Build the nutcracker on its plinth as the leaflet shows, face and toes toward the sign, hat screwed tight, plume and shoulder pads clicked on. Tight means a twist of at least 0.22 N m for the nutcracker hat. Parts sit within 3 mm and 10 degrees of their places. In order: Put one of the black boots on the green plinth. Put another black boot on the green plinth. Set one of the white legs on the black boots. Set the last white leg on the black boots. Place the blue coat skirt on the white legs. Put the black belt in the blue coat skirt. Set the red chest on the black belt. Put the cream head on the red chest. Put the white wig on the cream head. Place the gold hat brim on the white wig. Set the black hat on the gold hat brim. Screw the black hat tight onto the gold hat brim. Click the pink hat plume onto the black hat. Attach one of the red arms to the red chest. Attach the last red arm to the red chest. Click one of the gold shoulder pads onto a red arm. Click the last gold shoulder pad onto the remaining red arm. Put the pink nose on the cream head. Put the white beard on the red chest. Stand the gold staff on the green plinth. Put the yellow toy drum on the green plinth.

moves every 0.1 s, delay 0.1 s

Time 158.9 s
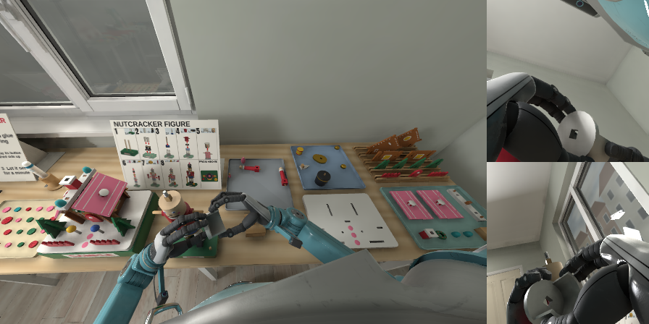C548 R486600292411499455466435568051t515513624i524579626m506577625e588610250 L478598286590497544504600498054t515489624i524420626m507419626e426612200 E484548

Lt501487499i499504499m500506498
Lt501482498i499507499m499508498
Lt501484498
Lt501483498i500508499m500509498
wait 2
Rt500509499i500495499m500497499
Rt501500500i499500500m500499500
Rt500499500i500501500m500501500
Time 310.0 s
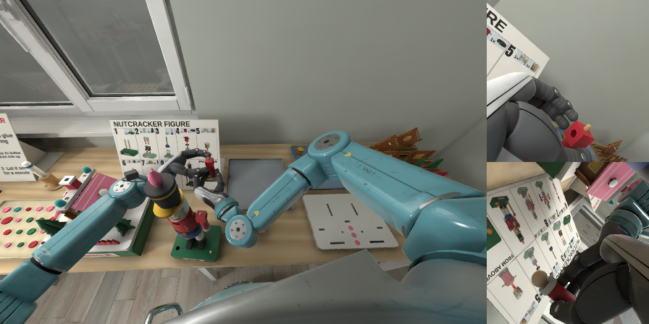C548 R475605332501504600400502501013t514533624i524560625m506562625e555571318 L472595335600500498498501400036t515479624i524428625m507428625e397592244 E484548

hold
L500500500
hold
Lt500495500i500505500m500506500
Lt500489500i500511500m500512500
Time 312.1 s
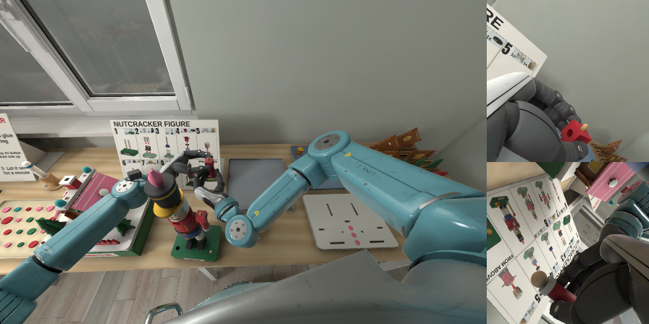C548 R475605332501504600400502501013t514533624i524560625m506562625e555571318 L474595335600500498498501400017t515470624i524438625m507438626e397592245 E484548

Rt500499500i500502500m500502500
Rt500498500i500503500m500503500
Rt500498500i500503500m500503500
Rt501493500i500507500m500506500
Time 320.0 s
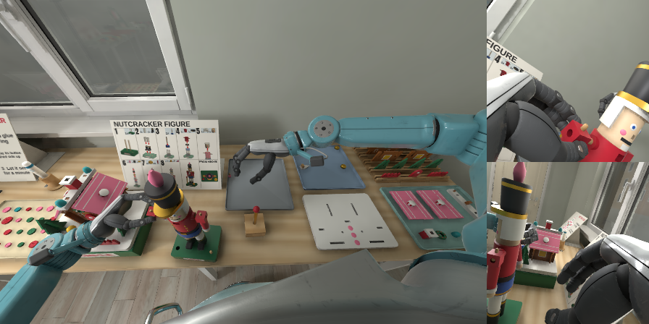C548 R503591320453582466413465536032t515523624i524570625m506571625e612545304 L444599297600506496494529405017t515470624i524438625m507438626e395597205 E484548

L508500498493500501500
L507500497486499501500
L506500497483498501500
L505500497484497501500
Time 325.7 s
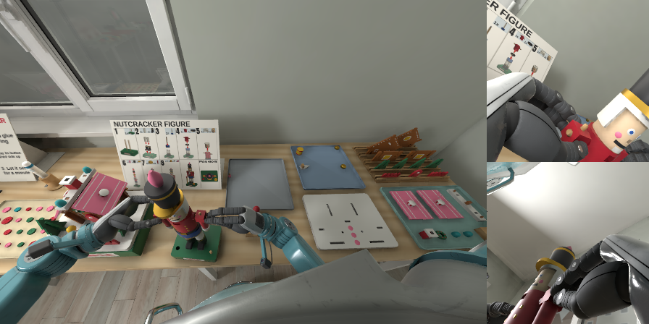C548 R482599292400500507500400499000t516546623i524550625m507548624e568614235 L448599296600507496496504400017t515470624i524438625m507438626e388590202 E484548

R497500500e498501500
R498500500e499501500
Lt500486496m499509496
R500500500
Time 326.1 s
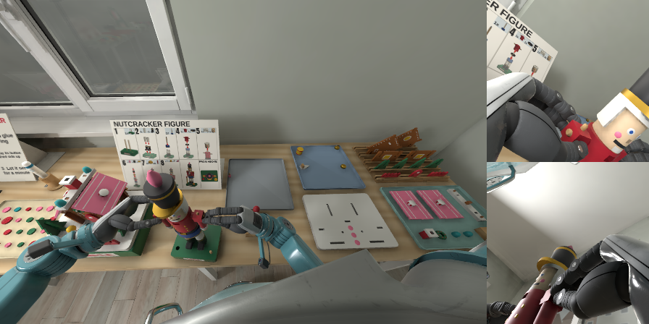C548 R480599292400500507500400499000t516546623i524550625m507548624e567614235 L448599296600507496496504400017t515470624i524438625m507438626e388590202 E484548

R503500500
R510500499
R515500498
R511500499
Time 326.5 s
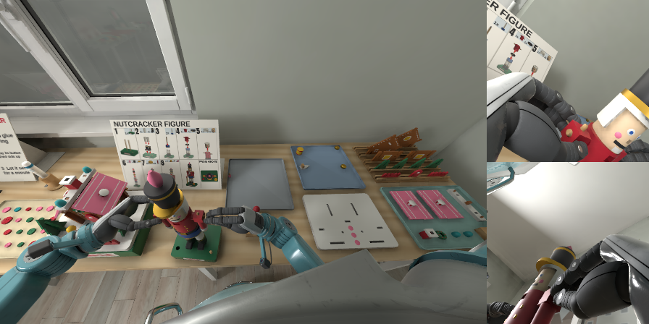C548 R482599292400500507500400499000t516546623i524550625m507548624e569614235 L448599296600507496496504400017t515470624i524438625m506438626e388590202 E484548

hold
hold
hold
R513499504498496495500 Lt500489497i500505498m500506497
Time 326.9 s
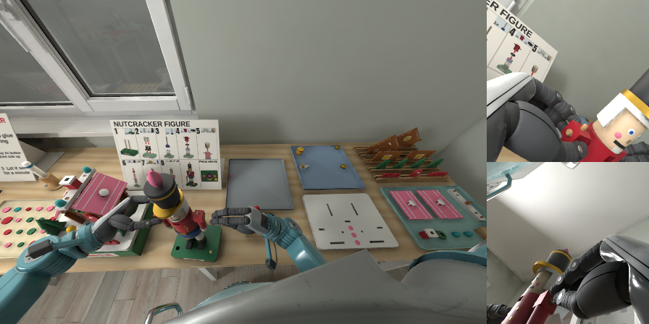C548 R485599292400500507500400499000t516546623i524550625m507548624e570613234 L448599296600507496496504400017t515470624i524438625m506438626e388590202 E484548

R526498510495492488500i496488495e540494518 Lt500496499i500502499m500502499
R537497520493489481500t501513494i497493497m498495497e555489534 Lt500501500i500499500m500499500
R541497530491488477500t499499499i500502499m499505500e559482546 Lt500501500i500499500m500499500
R541497535490490475500t499489501i501510501m500511501e557473551 Lt500502500i500498500m500498500
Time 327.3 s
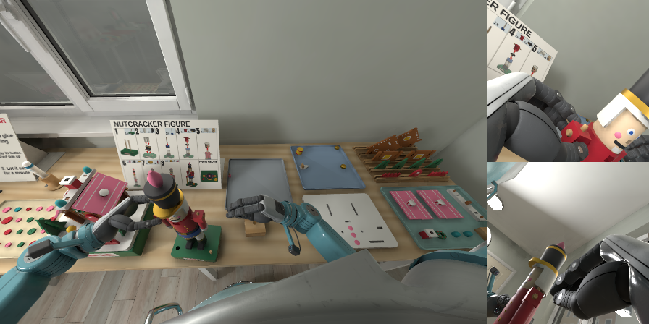C548 R497599298402521494479402506000t516545623i524551626m507548624e585611242 L448599296600507496496504400020t515472624i524437625m506437626e388590202 E484548

R540497536489492474500t499488502i501507500m500511501e552465550 L499499500t500502500i500497500m500498500
R540497535488495473500i500506500e547459546 L493491500t500506500i500494500m500493500
R540498536488498473500e541454541 L485482500500501501500t500507500i500492500m500492500
R540498536488501473500i499502500e535451536 L480477501503502505500t500504500
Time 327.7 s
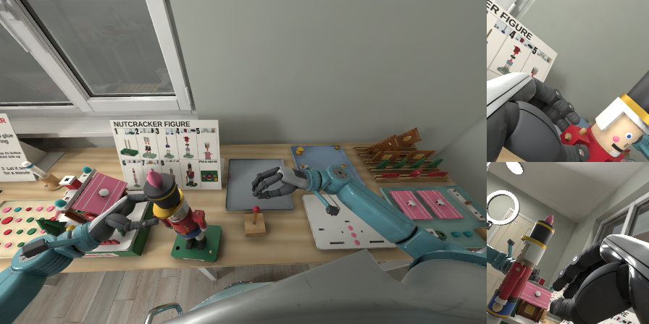C548 R515599313419554478442420517010t515534624i525559625m507560625e607597263 L446596296600507496496504400028t515476624i524432625m506432626e388589202 E484548

R539498535489504473500 L478478501506503511500
R539498535490508473500 L477489497509505516500e483477503
R539498535490511474500 L476502494511506520500e487479501
R539499534491513475500 L478513492512507522500e491485499
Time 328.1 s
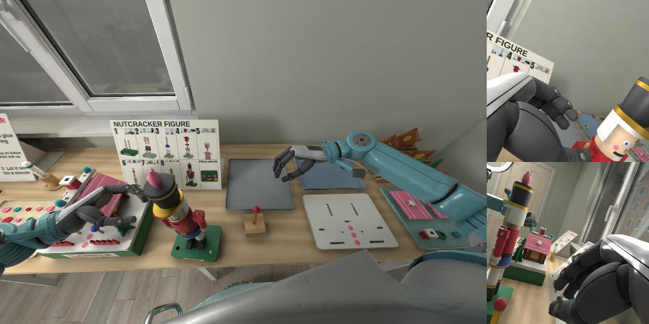C548 R532600328444578472418453533012t515533625i524560625m507560625e620576277 L437591295596526492489512401036t515478624i524428625m506428626e381580203 E484548

R539500534493515475500 L481519491513507522500e494488497
R539500535494518476500 L483522490513507522500e495489495
R539499535496521478500 L483522490512507522500
R539500534498523480500 L485521490511506521500
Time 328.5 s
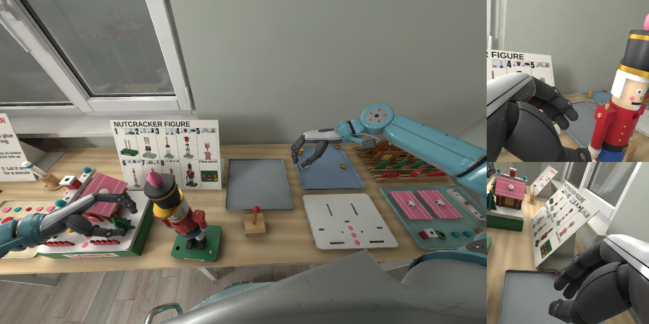C548 R548600341466590473417484553012t515533625i524560625m507560625e624561283 L429599291584554491475523406036t515478624i524428625m506428626e378574202 E484548

R540501533499524482500 L488518491510505518500
R540501534501525483500 L493510494506504511500
R539501534503526484500 L498503498
R539501534506526486500
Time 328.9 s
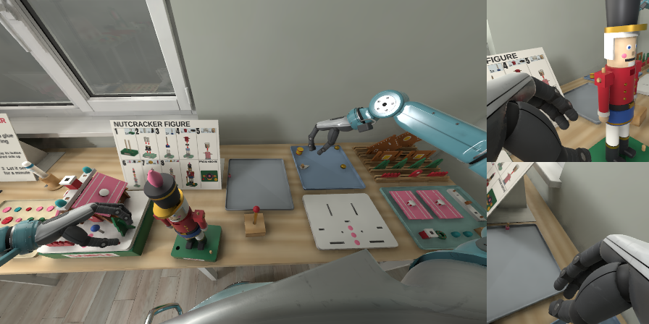C548 R568601359485597482443507582012t515533625i524560625m507560625e624556285 L423606288567574494461528412036t515478624i524428625m506428626e377571199 E484548

R539501534508526488500
R540501534509527489500 L500500500
R539502534510527490500
R538502534513526491500
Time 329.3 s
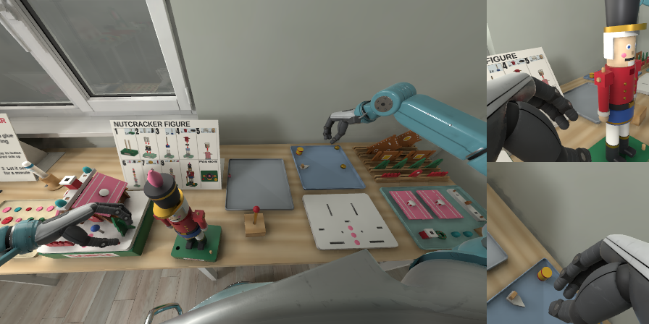C548 R584601372496600494476505597012t515533625i524560625m507560625e624556286 L423606288567574494461528412036t515478624i524428625m506428626e376571199 E484548

R538502534515525492500
R538502533516524494500
R539503533517524494500
R539503533519523495500
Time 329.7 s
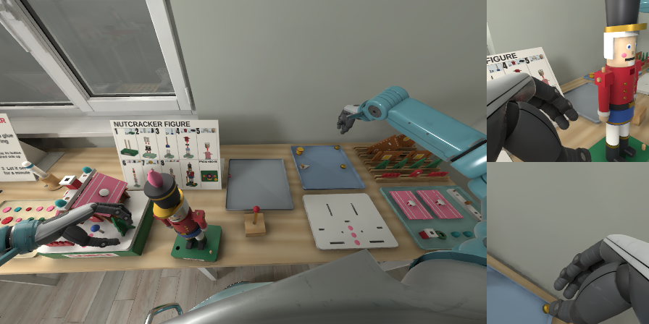C548 R604601389510598516518482597012t515533625i524560625m507560625e621560289 L423607288567574494461528412036t515478624i524428625m506428626e376571199 E484548

R538503533521522495500
R535504530520519496500
R529505525518515497500
R517504515511509498500
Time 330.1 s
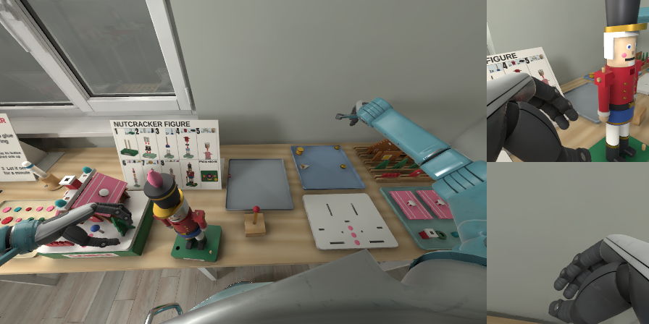C548 R619601402522591535542458581012t515533625i524560625m507560625e614568293 L423607288567574494461528412036t515478624i524428625m506428626e376571199 E484548

hold
hold
hold
hold
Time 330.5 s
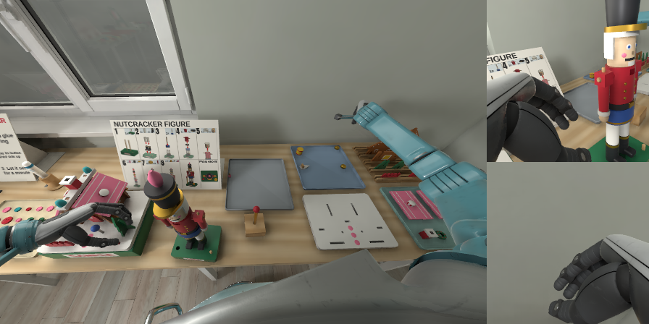C548 R624602406527587542547450573012t515533625i524560625m507560625e611571295 L423607288567574494461528412036t515478624i524428625m506428626e377571199 E484548

hold
R499501500
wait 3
R500501500
R500503500
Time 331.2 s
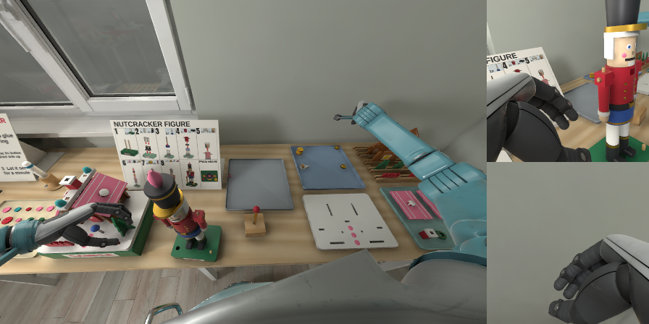C548 R623602406527587542547450573012t515533625i524560625m507560625e611572295 L423607288567574494461528412036t515478624i524428625m506428626e377571199 E484548

R500506500e498510500 L500499500e498500499
R500509500e497517500 Le496501499
R499512500e497520500 Le496503499
R500513500e498520500 Le496503499
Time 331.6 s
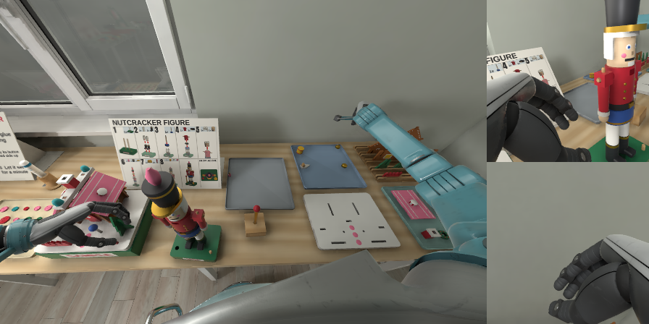C548 R624603405527587542547450573012t515533625i524560625m507560625e610573294 L424604287567574494461527412036t515478624i524428625m506428626e376568199 E484548

R500515500e498522500 Le495503499
R500518500e498524500 Le495504499
R500519500e497526500 L500499500500500500500e495505499
R500520500e497527500 Le496507499
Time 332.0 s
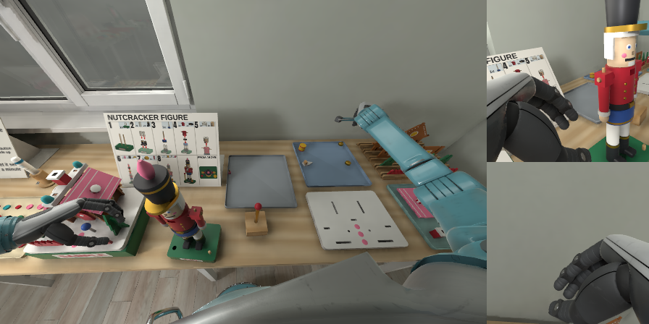C548 R624603404527587542547450573012t515533625i524560625m507560625e610576293 L424598286567574494461528412036t515478624i524428625m506428626e374564197 E484548

R500521500e497527501 Le497509499
R500522500e497527501 Le498512499
R500522500e497527501 Le499514499
R500522500e497527501 Le499517500
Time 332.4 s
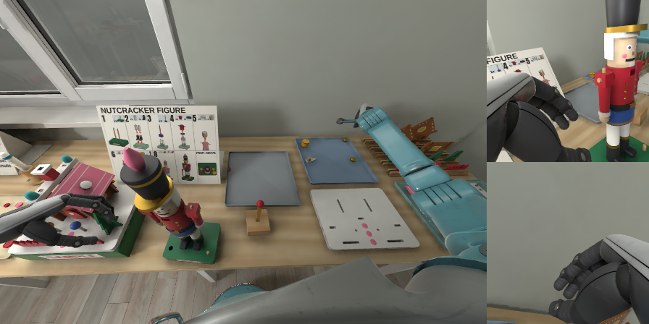C548 R625603401527587542547450573012t515533625i524560625m507560625e609579290 L425589283566574494461528412036t515478624i524428625m506428626e374559194 E484548

R500521500e497527501 Le500520500
R500519500e497527501 Le500521501
R500517500e498526501 L500501500e500521501
R500516500e498525502 Le500521502
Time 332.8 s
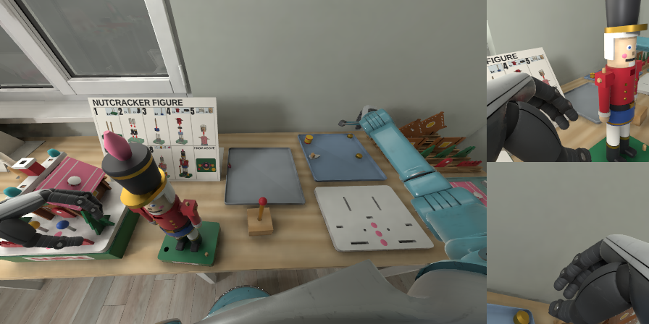C548 R626603398527587542547450573012t515533625i524560625m507560625e609581287 L426579280566574494461528412036t515478624i524428625m506428626e374557191 E484548

R500514500e497522502 Le500518502
R500511500e496518501 Le499513502
R500508500e495515501 Le499509502
R500506500e494513501 L500501500
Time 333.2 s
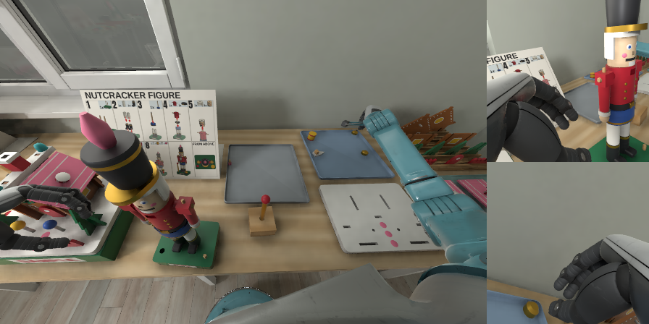C548 R626602396527587542547450573012t515533625i524560625m507560625e608584285 L426572278566574494461528412036t515478624i524428625m506428626e375558190 E484548

Re494509501
hold
hold
hold
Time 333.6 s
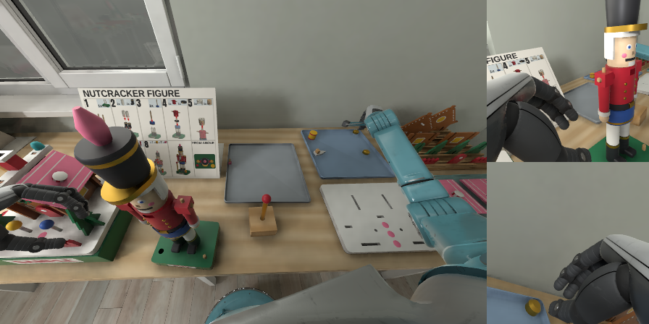C548 R626601395527587542547450573012t515533625i524560625m507560625e606586285 L427571277567574494461528412036t515478624i524428625m506428626e375558190 E484548

R500501500
hold
R505503507
R512506519
R517510528
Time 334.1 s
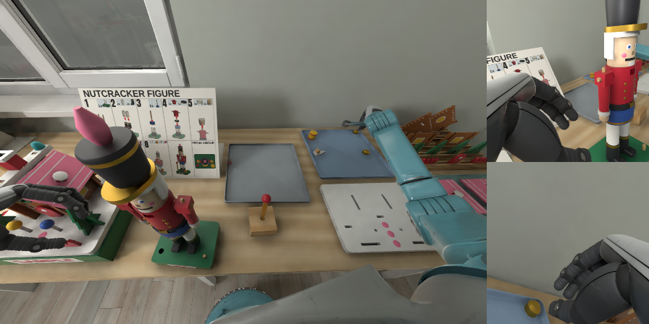C548 R628602398527587542547450573012t515533625i524560625m507560625e606586286 L426571277567574494461528412036t515478624i524428625m506428626e375558190 E484548

R519513531500500499500
R516516525
R508519513
R502518503
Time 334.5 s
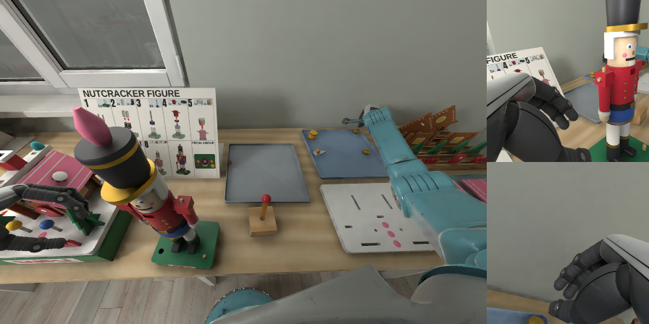C548 R635608409527587542547450573012t515533625i524560625m507560625e600580298 L426571277567574494461528412036t515478624i524428625m506428626e375558190 E484548

R501514500
R500508500
R500506500500500500500
R499505498
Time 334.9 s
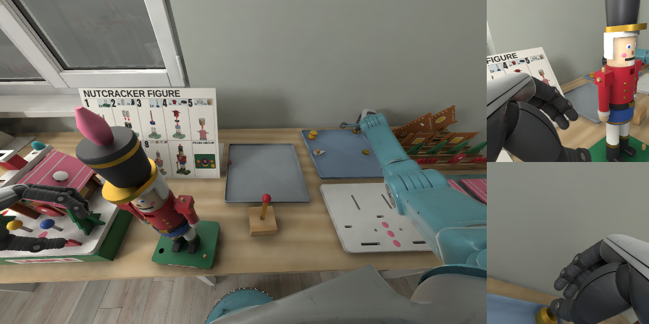C548 R635612409527586542546450573009t515536624i524560625m507560625e597580300 L426571277567574494461528412036t515478624i524428625m506428626e375558190 E484548

R497505495t500496501
R494504491
R491503487t500492502
R490503486
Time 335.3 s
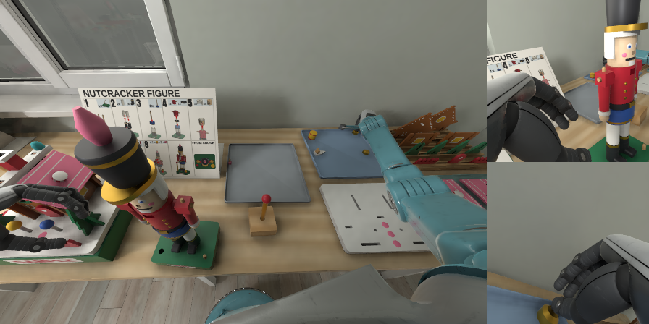C548 R633613406527586543546449573007t515538623i524560625m507560625e598582297 L426571277567574494461528412036t515478624i524428625m506428626e375558190 E484548

R490503486t500491502
R490503486t500490502
R490504485
R491504486t499490502
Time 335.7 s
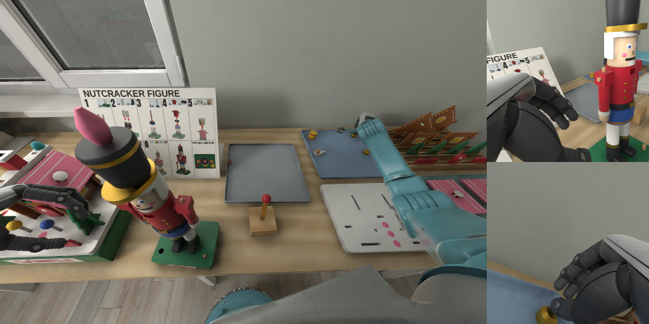C548 R629612401527586543546449573009t516536624i524560625m507560625e601587290 L426571277567574494461528412036t515478624i524428625m506428626e375558190 E484548

R492504488t499490502
R493502491
R496500495t499489502
R499497499496501502500
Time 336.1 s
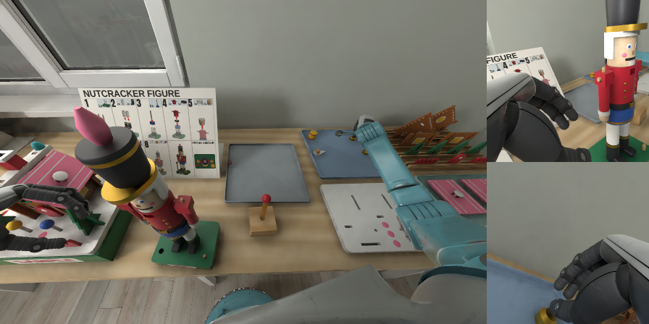C548 R626612396527586543546449573012t515534624i524560625m507560625e602590285 L426571277567574494461528412036t515478624i524428625m506428626e375558190 E484548

R501494501491502506500
R501493502487502509500t500488500i500506500m500506500
R501491502485502510500t500493499i500507500m500507500
R501492500485502510500t500500499
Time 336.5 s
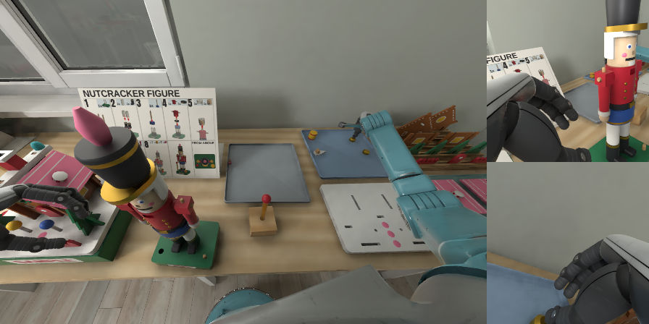C548 R626610396520594529552465577026t515522625i524563625m507563625e603586289 L426571277567574494461528412036t515478624i524428625m506428626e375558190 E484548

R499496497486502510500t500505499m500503500
R498499496486502510500
R498501496485502510500
R498501497489502508500
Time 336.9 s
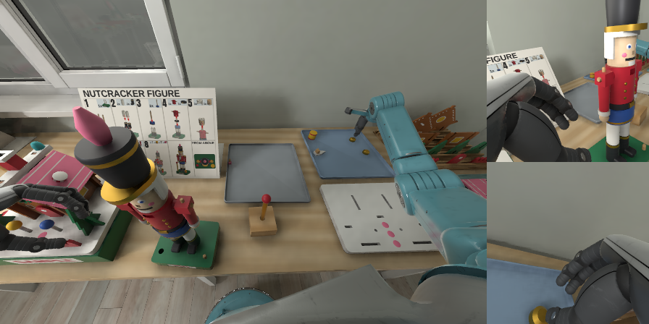C548 R625609394506600508558490581027t515525624i524567625m507567625e601578298 L426571277567574494461528412036t515478624i524428625m506428626e375558190 E484548

R499500499495501504500
hold
hold
hold
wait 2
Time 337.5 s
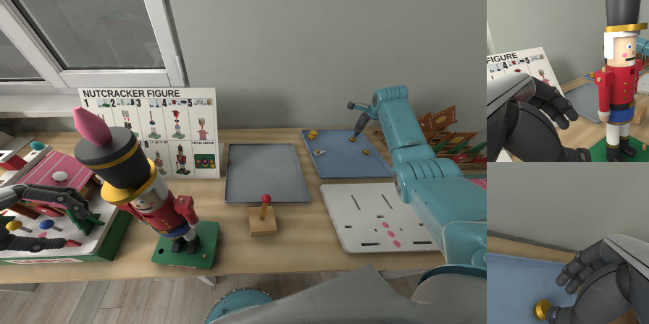C548 R624609393501600500559499580027t515526624i524567625m507568625e599574302 L426571277567574494461528412036t515478624i524428625m506428626e375558190 E484548

hold
R501500500
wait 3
R497507497
R495514494500500501500
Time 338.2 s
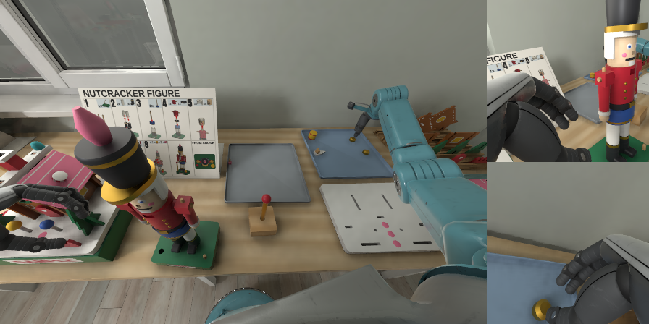C548 R625609393501600500559499580027t515526624i524567625m507568625e599574302 L426571277567574494461528412036t515478624i524428625m506428626e375558190 E484548

R497516496
R500515499
R500512500
R500509500
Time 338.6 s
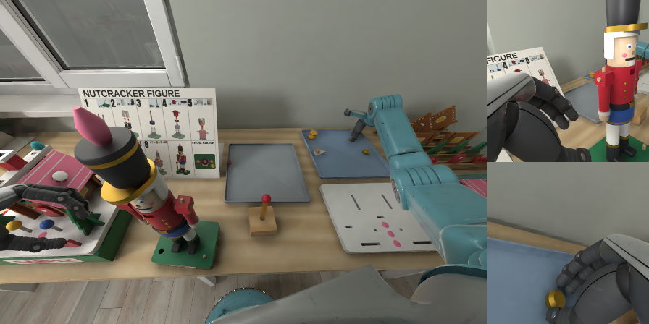C548 R623616392500600500559500580027t515526624i524567625m507568625e599577300 L426571277567574494461528412036t515478624i524428625m506428626e375558190 E484548

R500505500
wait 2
Rt500502500i500497500m500497500
Rt500505500i500495500m500495500
Ri500495500
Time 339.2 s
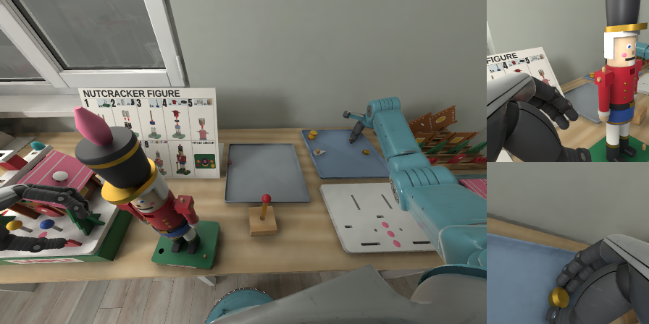C548 R623617392500600501559500580026t515526624i524567625m507567625e599578300 L426571277567574494461528412036t515478624i524428625m506428626e375558190 E484548

Rt500505500i500495500m500495500
Rt500501500i500499500m500499500
Rt501506498i500497499m500498499
Rt501512497i499496498m500496498
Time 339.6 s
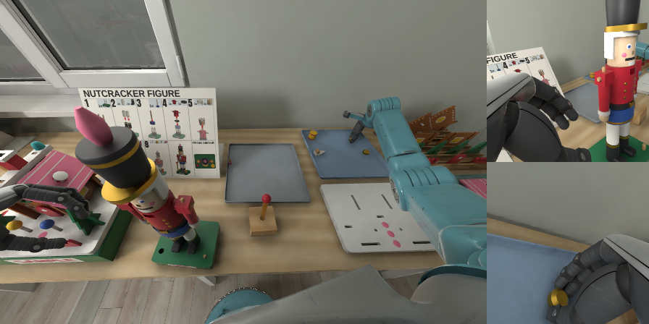C548 R623617392500600501559500580020t515527625i524563626m507563626e599578300 L426571277567574494461528412036t515478624i524428625m506428626e375558190 E484548

R500502500t502515496i499494498m499495498
R500500500t501513497
R501497500t501513497m500494498
R501493501i499493498
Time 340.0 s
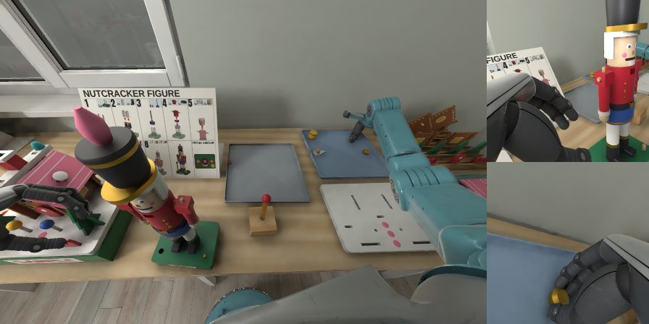C548 R623617392500600500559500580018t515530624i524562625m506562625e599578300 L426571277567574494461528412036t515478624i524428625m506428626e375558190 E484548

R500489501
R500488500
R500489499
R500490500
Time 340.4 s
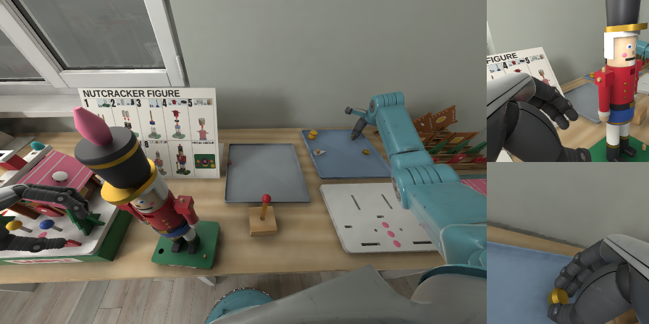C548 R624613392500600500560500580018t515530624i524562625m507562625e599576300 L426571277567574494461528412036t515478624i524428625m506428626e375558190 E484548

R500494500
hold
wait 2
R500499500
R500497500
